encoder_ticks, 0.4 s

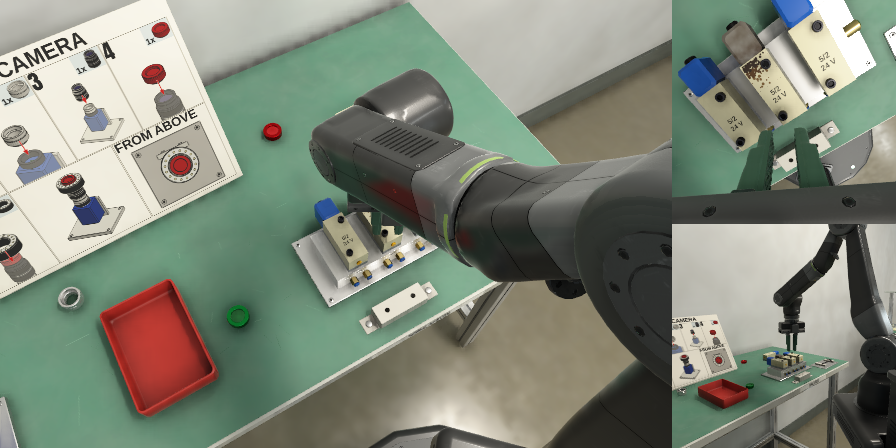R joints -48 25 100 0 55 33, 380 258 943, 0 0 -100, 26 -97 0, 18. Torso joints 421. Base. Camera 25 233 1594, 46 12 -88, 25 -97 -1
1503,2333,3180,2049,2679,2423,18,421,0,0,2048

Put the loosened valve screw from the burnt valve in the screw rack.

1510,2367,3173,2050,2652,2929,18,421,0,0,2048
